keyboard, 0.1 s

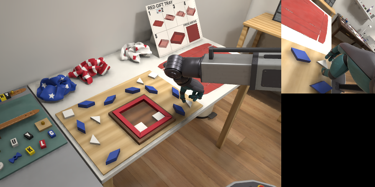R 242 646 751, 0 100 0, 93 0 37, 33, tips 15 24 122, 24 71 123, 6 71 123, -9 31 78, -19 32 71. Base. Camera 1492, 3 64 77, 100 -4 0

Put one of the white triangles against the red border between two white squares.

> d1 f1 x1
